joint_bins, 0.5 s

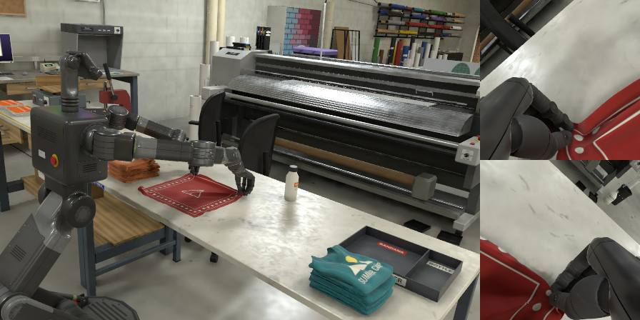R joints 88 45 -105 67 72 -39 36, 652 -337 21, 0 0 -100, 100 -1 0, 0, tips 13 40 125, 17 52 125, 2 50 127, -13 47 122, -28 49 110. L joints 89 1 -112 50 66 -49 65, 670 -2 20, 0 0 -100, -100 1 0, 0, tips 16 -40 125, 23 -51 126, 4 -47 125, -12 -47 122, -27 -49 109. Torso joints 280. Base. Camera -781 -1489 778, 73 60 -31, 65 -76 6

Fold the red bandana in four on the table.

139 142 132 155 113 118 143 0 128 128 128 128 128 128 128 128 128 128 128 128 128 128 128 144 141 130 164 116 116 150 1 128 128 128 128 129 128 128 129 128 128 128 128 128 128 128 128 128 128 128
